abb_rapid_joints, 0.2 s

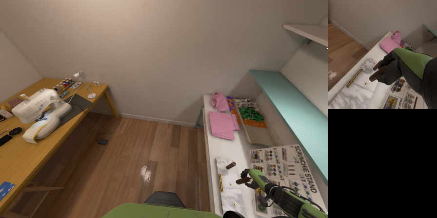R joints -53 69 102 -10 71, 280 -437 961, 1 3 -100, 100 0 1, 17, tips 15 30 124, 24 61 126, 6 61 125, -10 42 58. Torso joints 926. Base. Head 5 48. Camera 128 6 1680, 67 6 -74, 9 -100 0
MoveAbsJ [-52.8,69.5,102.1,-10.4,70.5], vmax, fine, tool0;
g_MoveTo 16.7;
Set_thumb [14.9,29.7,123.7];
Set_index [24.3,61.4,125.5];
Set_middle [6.0,61.5,124.6];
Set_ring [-10.0,42.4,58.2];
Set_torso [925.9];
Set_base [0.0,0.0,0.0];
Set_head [4.9,48.0];

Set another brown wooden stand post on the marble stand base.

MoveAbsJ [-53.1,70.3,102.3,-10.4,71.2], vmax, fine, tool0;
g_MoveTo 1.0;
Set_thumb [16.8,45.7,119.2];
Set_index [22.5,51.9,122.4];
Set_middle [5.5,56.5,123.1];
Set_ring [-10.0,42.7,57.2];
Set_torso [920.1];
Set_head [5.0,48.1];
